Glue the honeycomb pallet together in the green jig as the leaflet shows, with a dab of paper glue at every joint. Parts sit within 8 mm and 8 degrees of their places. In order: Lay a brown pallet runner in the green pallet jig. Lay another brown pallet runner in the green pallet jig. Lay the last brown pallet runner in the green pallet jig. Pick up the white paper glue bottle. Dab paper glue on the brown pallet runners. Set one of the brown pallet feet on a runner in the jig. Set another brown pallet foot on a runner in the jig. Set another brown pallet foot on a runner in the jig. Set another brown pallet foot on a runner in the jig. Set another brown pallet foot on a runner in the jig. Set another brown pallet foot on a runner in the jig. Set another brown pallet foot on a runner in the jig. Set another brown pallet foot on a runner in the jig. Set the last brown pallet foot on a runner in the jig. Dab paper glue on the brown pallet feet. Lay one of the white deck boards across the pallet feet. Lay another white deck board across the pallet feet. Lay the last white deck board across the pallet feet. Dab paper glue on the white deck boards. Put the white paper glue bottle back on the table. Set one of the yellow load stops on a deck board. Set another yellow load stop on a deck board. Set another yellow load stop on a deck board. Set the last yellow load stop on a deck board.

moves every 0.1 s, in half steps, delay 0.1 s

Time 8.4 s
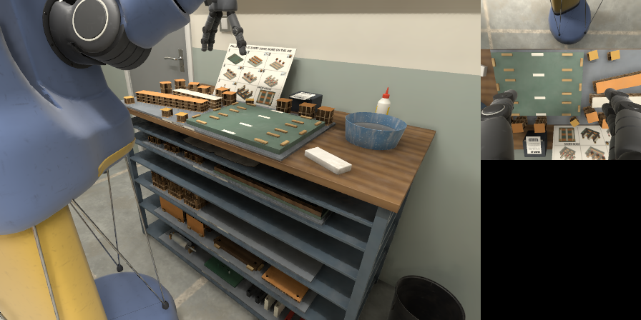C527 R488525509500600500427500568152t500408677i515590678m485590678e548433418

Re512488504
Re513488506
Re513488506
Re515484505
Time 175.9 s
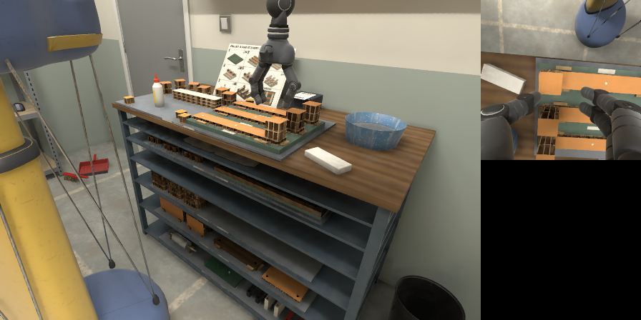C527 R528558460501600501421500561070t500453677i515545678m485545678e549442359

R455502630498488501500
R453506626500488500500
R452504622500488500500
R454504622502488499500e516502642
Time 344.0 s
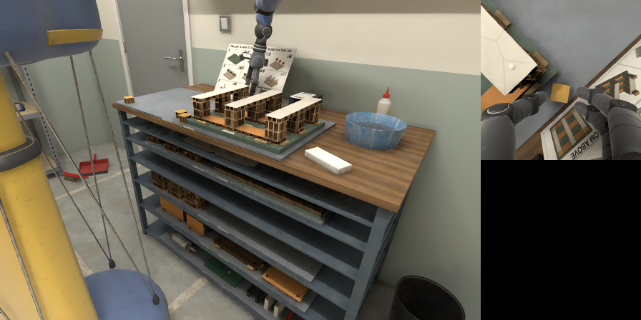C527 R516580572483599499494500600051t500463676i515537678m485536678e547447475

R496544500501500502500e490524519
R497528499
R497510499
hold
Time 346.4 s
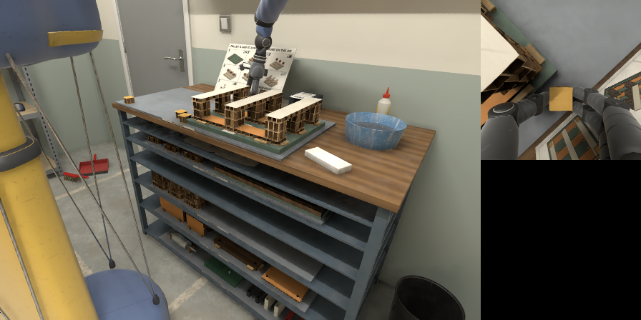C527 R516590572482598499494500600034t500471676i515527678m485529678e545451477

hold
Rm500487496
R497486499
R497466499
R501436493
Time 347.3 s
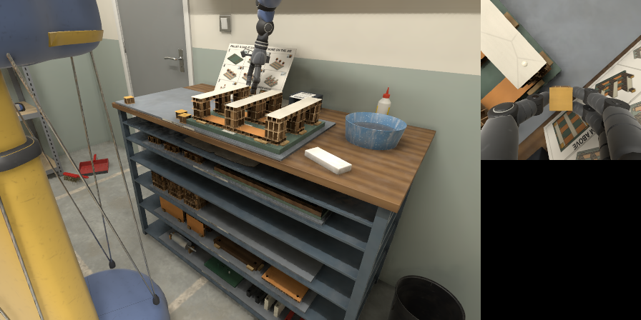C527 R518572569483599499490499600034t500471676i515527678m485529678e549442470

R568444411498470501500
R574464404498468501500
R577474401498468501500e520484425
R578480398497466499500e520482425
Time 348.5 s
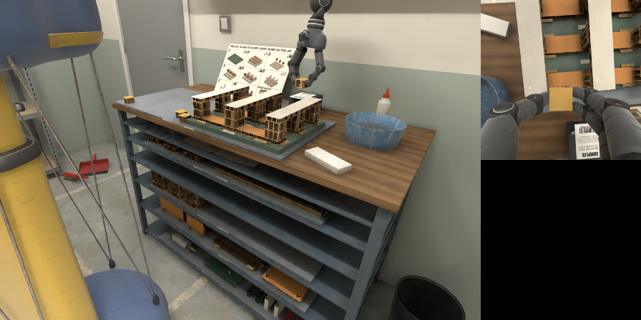C527 R566553510487599489431499572034t500471676i515527678m485529678e560433418

R531522458
R506528489497496499500
R498518501
hold
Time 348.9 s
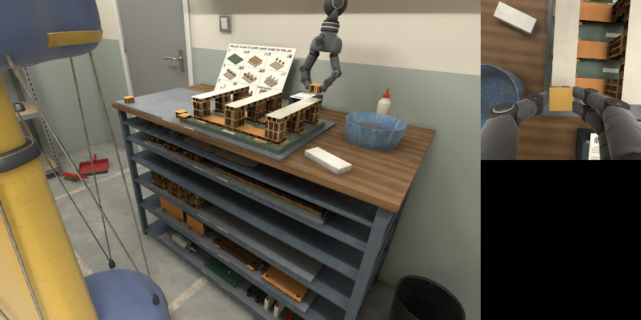C527 R574557500488598487423499563034t500471676i515527678m485529678e560434411

hold
hold
hold
hold
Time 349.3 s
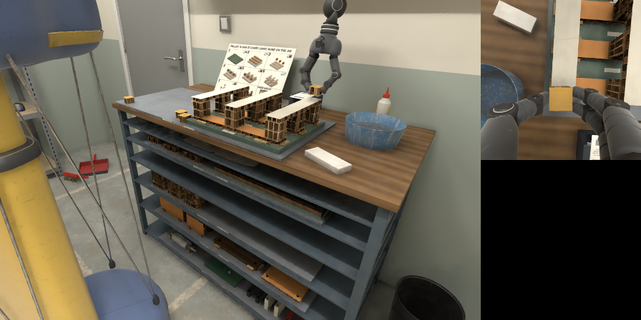C527 R574557500489598487423500563034t500471676i515527678m485529678e560434411

hold
hold
hold
hold
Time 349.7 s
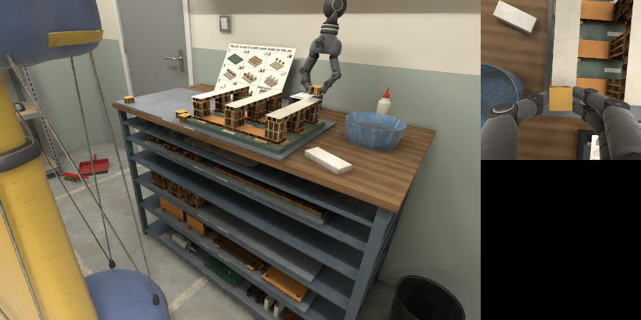C527 R574557500489598487423500563034t500471676i515527678m485529678e560434412

R497508493499506498500
R497520488499512496500
R498524490499510498500
R499516496
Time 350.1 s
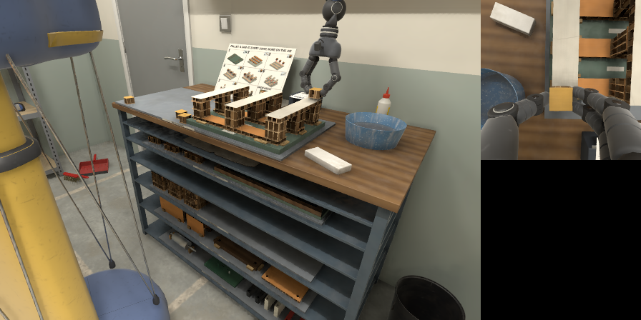C527 R574561498489598486426501567034t500471676i515527678m485529678e560435411

R497508499
hold
Ri500484495m500486496
hold
R497496499
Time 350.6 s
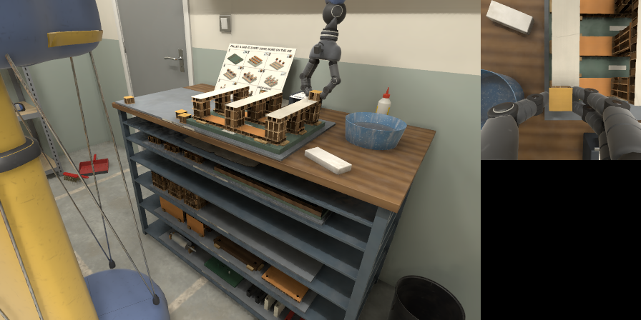C527 R574562498489598487426501568034t500471676i515527677m485528678e561436412

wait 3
Rt500516495i500486496m500488497
R497498497t500507498i500494499m500495499
Rt500499500i500501500m500501500
Rt500498500i500502500m500502500
Rt500497500i500503500m500503500
Rt500496500i500504500m500504500
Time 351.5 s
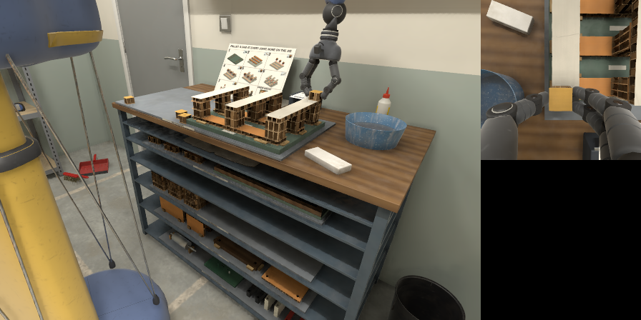C527 R574562498489598487426501568039t500469676i515529678m485531678e560436411

Rt500492500i500509500m500508500
hold
R496496500
hold
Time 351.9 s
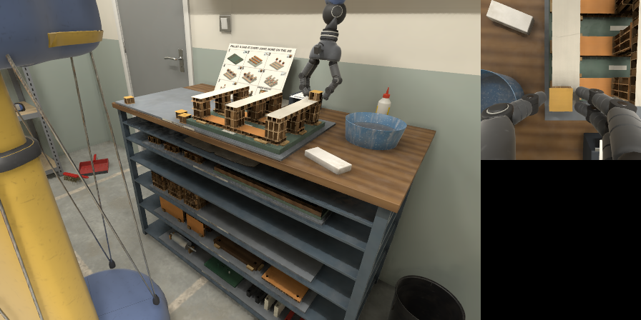C527 R574562498489598487426501568054t500461676i515537678m485538678e560436411

hold
R497482499
R495462498
R474440500500492500500
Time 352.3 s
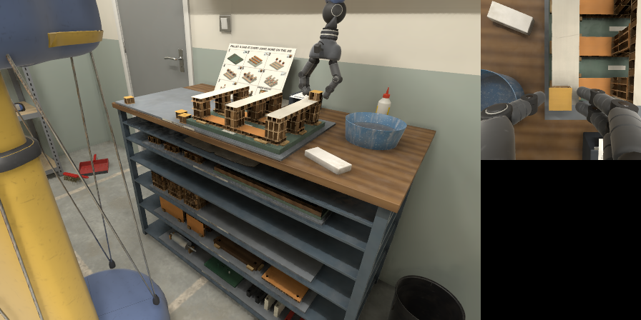C527 R574560498489599487426501568056t500460676i515538678m485539678e560436411

R445428503502480499500
R410442508504468500500
R385468509504458500500
R371490511503452501500e500492517
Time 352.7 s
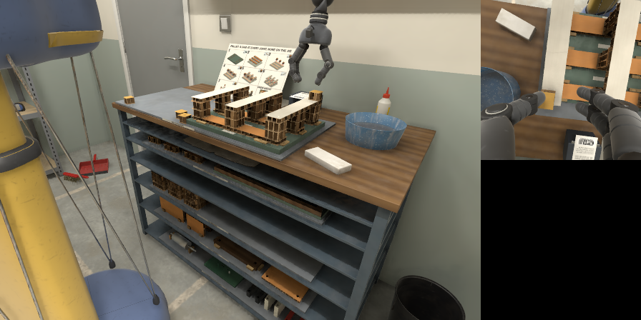C527 R562549499492599488416500555056t500460676i515538678m485539678e560434406

R369500511503450503500e501490525
R371504512504450505500
R371506511506450504500
R368504509505450502500
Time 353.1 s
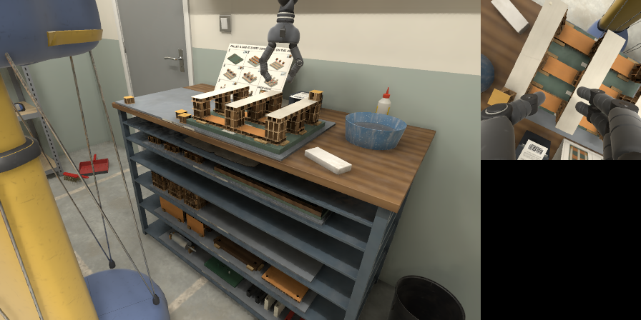C527 R535549502496599488402498522056t500460676i515538678m485539678e560433410

R367504508505452502500e500494549
R368504509506452504500e499490556
R373504510506452504500e494492567
R371504511506450504500e492494576
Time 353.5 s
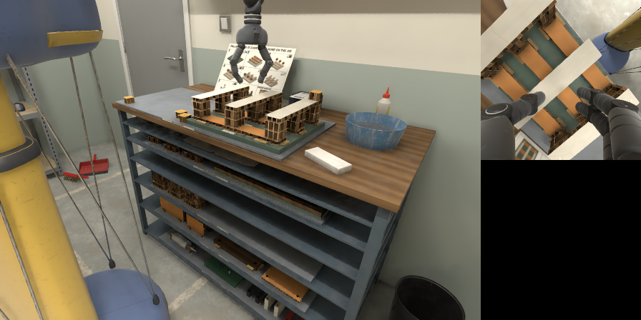C527 R509551504499600491401498487056t500460676i515538678m485539678e560431422

R370506509505450502500e491496585
R372506508505452502500e486498594
R370504509505450502500e479498605
R371510511506450504500e471504611
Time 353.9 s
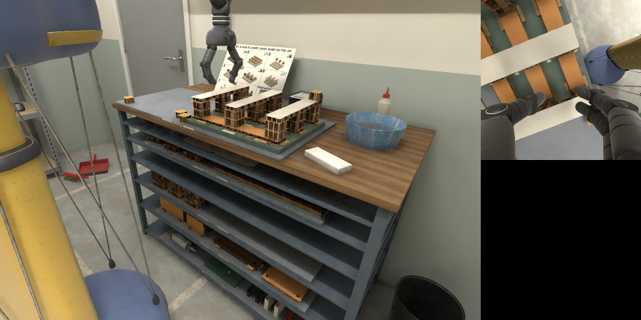C527 R483552507501600495412498453056t500460676i515538678m485539678e558429442

R373512510506450504500
R377526510505454502500
R385544509503458503500
R410568506503466503500e459550592
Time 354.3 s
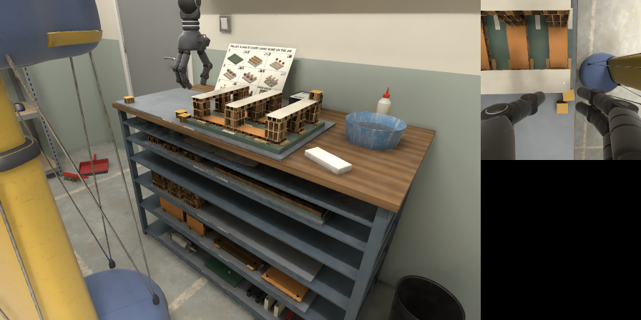C527 R457557509501600498434500425056t500460676i515538678m485539678e549431470

R439588503503476503500e469564558
R470582499503488503500e483560522
R488560498e500546496
R499532498
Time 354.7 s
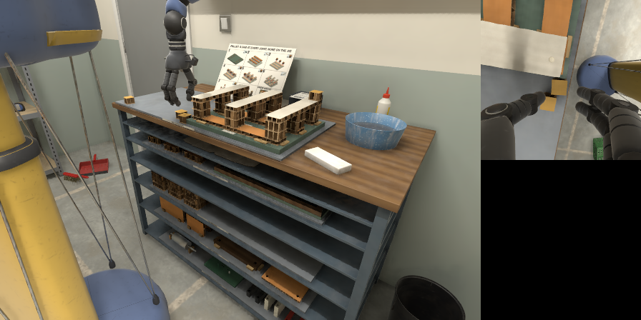C527 R446574510501600499446500416056t500460676i515538678m485539678e540442487

R499512498
hold
hold
hold
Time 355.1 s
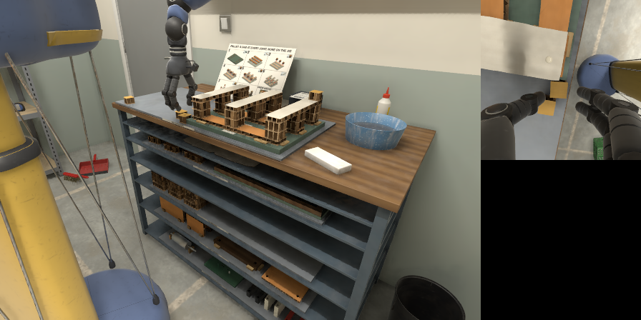C527 R446577510500600500445500416056t500460676i515538678m485539678e541446486

hold
R500510500
R501526502
R501542502
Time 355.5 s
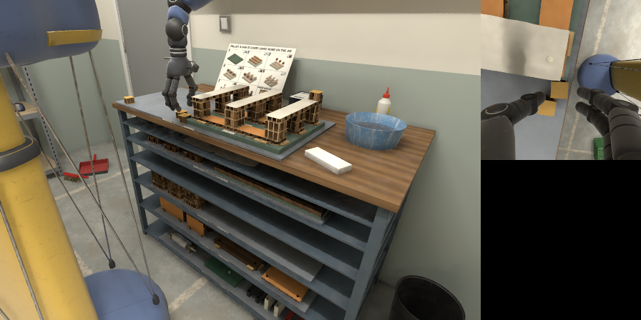C527 R446579510500600500445500416056t500460676i515538678m485539678e541447486

R500550500
R500544500
R497530499
R497514499
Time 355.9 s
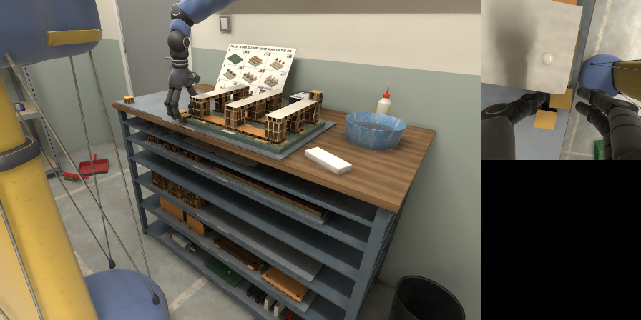C527 R447588511500600500445500416056t500460676i515538678m485539678e540453486

hold
hold
Rt500504500i500496500m500496500
Rt500511500i500488500m500488500
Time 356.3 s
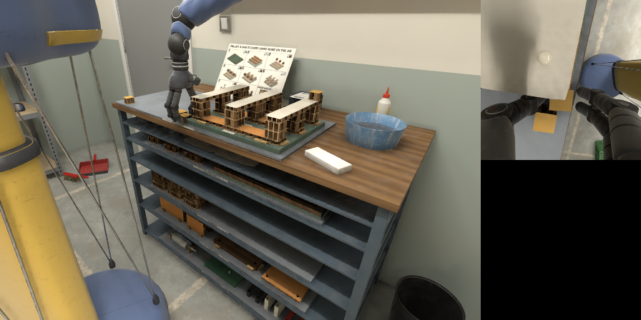C527 R446589511500600500445500416056t500460676i515538678m485539678e540455486

Rt500511500m500488500
Rt500503500i500498500m500497500
Rt500513496i500491497m500490497
Rt500522492i500484495m500484495
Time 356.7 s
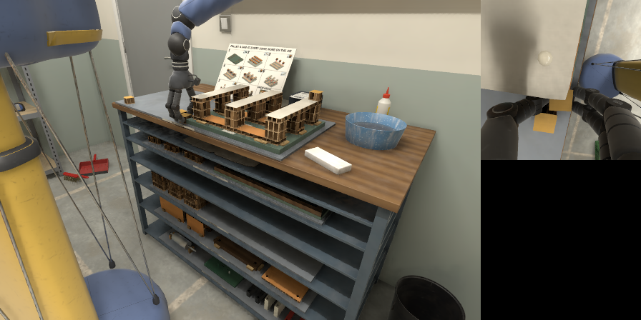C527 R447589511500600500445500416039t500469676i515530678m485530678e540455486

Rt500527489i500479493m500479493
Rm500479493
Rt500525490i500479493m500479493
Rt500525491i500479494
hold
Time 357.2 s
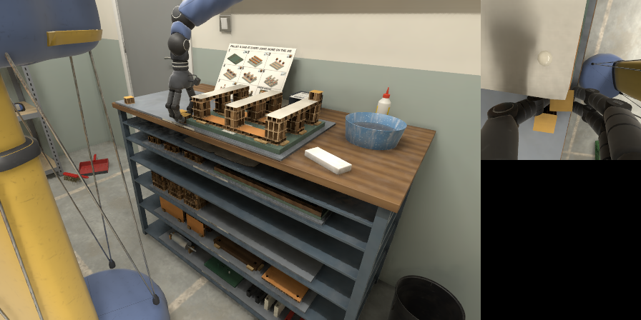C527 R447589511500600500445500416034t500472675i515528677m485529677e540455486

R497494499
R497476499e503482497
R497450499t500523492i500480494m500480494e505464496
R497412497e511442489
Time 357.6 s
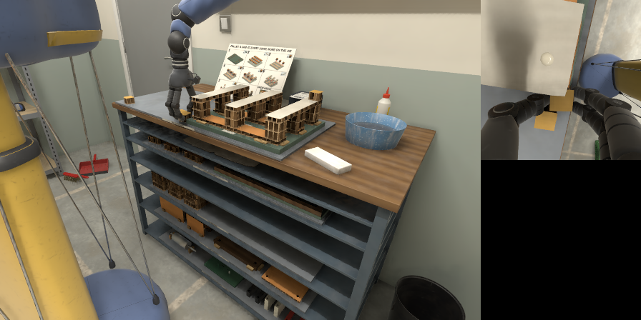C527 R447587511500600500445500416034t500472675i515528677m485529677e540454486

R497382499t500522492i500482494m500481494e513422484
R500368496
R507366491499502498500t500521493i500483495m500483495
R527374476e529416437
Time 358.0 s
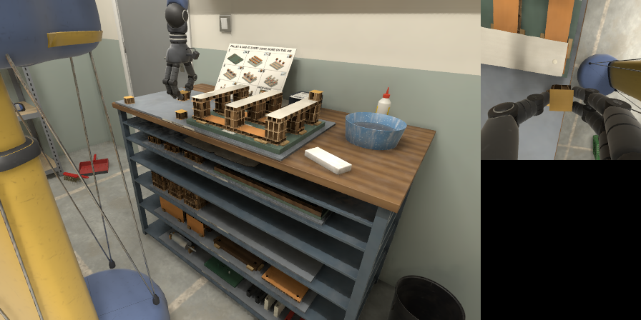C527 R447563510499600501445501416034t500472676i515528677m485528677e542439484

R542390466497502499500t500520493
R537432468i500484495m500484495
R519472482
R506492493
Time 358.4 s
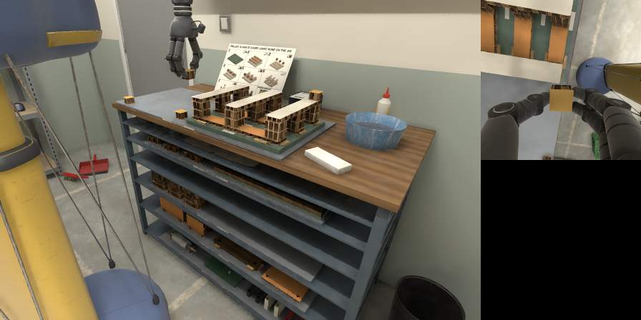C527 R454545504500600501444500417034t500472676i515528677m485528677e549425469

R505496496
R506496493
R506494489
R506494489
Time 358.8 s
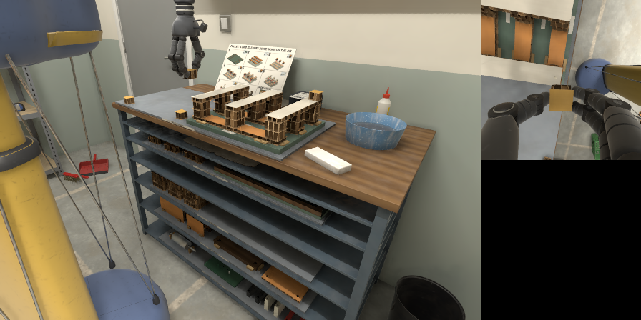C527 R456544504500600500444500417034t500472676i515528677m485528677e550425467

R506494489
R503496492e510494477
R498498494e500462494
R496498495e487428510
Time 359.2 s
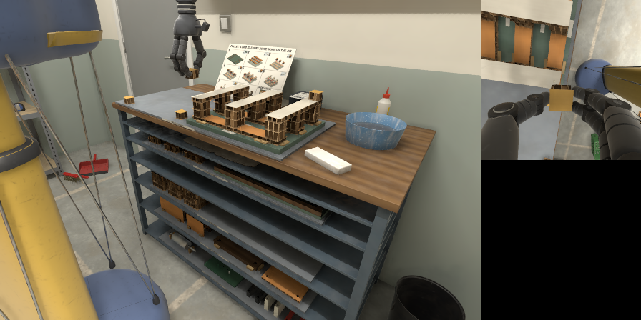C527 R458544502500600500444500417034t500472676i515528677m485528677e551424463

R500496494e483406507
R510492492e480400497
R515490490500502500500e484412487
R513492490e490438485
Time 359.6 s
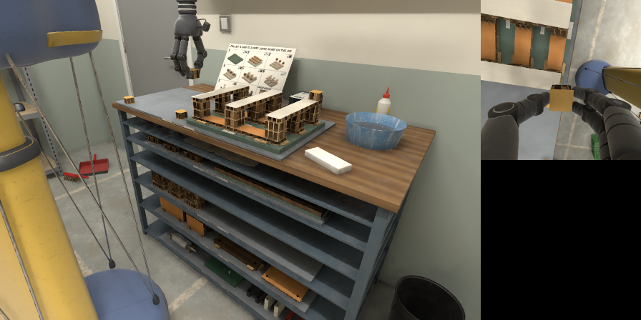C527 R459543501501600500444500417034t500472676i515528677m485528677e546406467

R510494492498500501500e491458488
R509496494498500501500e493468488
R507494495e495470487
Re499482487
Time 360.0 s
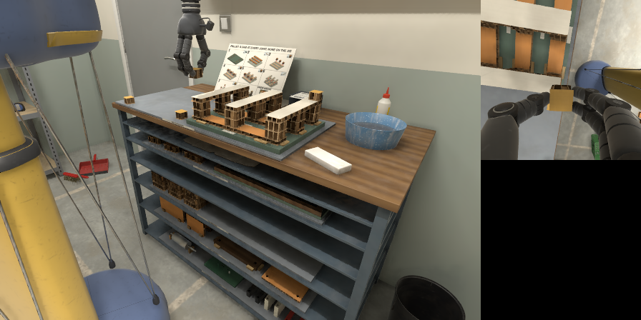C527 R462543500500600500444500417034t500472676i515528677m485528677e543394467

R499496496
hold
hold
hold
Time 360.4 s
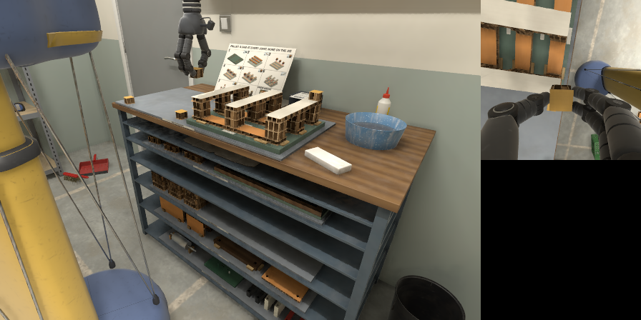C527 R463542499500600500444500417034t500472676i515528677m485528677e542392466

hold
R515506494e528532461
R536514488e548560425
R559522476
R574526469
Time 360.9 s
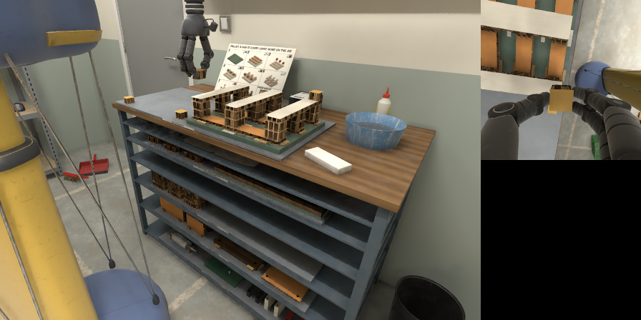C527 R466544498500600499444499417034t500472676i515528677m485528677e547397460

R578524464502502499500e548572362
R574520460e544582351
R573514456501504497500e534584347
R568510454499504498500e522582349
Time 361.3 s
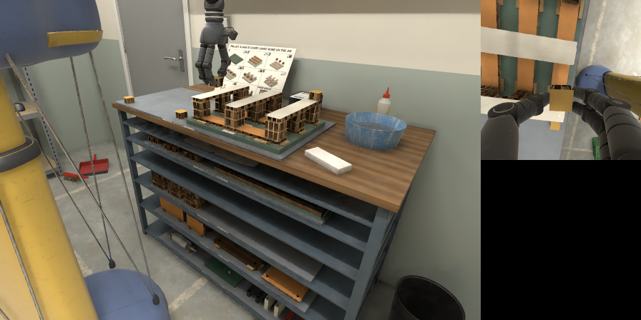C527 R483549491499600500443499418034t500472676i515528677m485528677e557411432

R562506451499504498500e511580354
R560502450501504497500e499578356
R558500451501504497500e490586362
R554502451499504498500
